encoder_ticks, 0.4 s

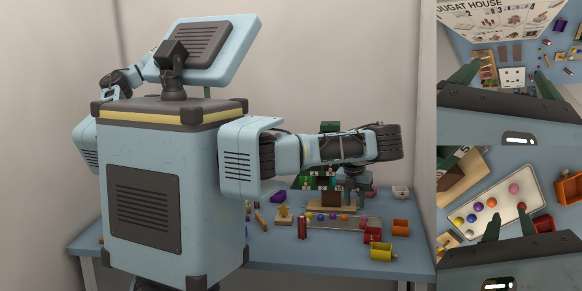R joints 94 47 -107 85 -95 65 -139, 521 -314 85, 13 1 -99, 0 -100 -1, 36. L joints 119 44 -88 81 -76 110 -140, 480 296 415, 0 0 -100, 0 -100 0, 110. Torso joints 520. Base. Camera -937 -794 765, 78 55 -28, 55 -83 -8
3119,2579,831,3020,967,2791,466,36,3407,2545,1045,2973,1186,3295,460,110,520,0,0,2048

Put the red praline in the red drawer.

3086,2569,832,2933,1030,2825,424,36,3407,2545,1045,2973,1186,3295,460,110,520,0,0,2048
